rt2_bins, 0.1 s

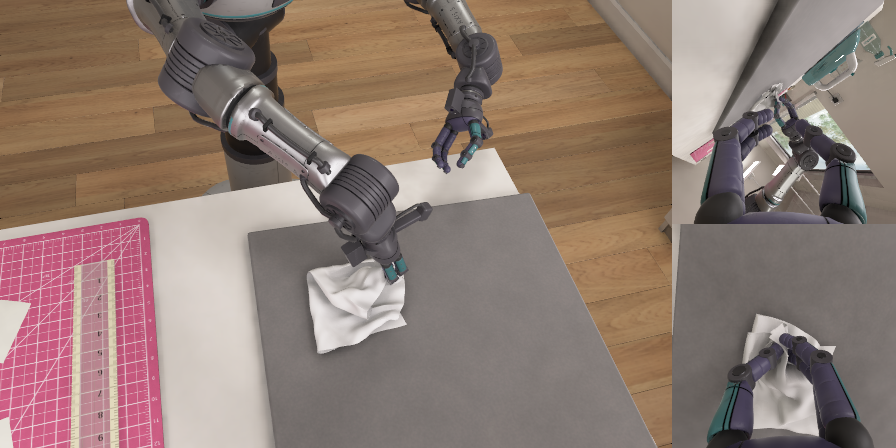R 470 -319 900, 22 21 -95, 86 -50 9, 0, tips 0 -5 97, 8 2 98, -8 4 98. L 466 -133 921, 23 -93 -29, 74 -3 67, 18, tips 0 15 96, 8 -14 97, -8 -14 97. Camera 583 -679 1510, -28 51 -82, 85 52 3

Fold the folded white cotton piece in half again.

0 128 129 127 126 130 132 255 128 128 128 128 128 128 128 128 128 128 128 128 128 128 128 200 128 128 128 128 128 128 128 128 128
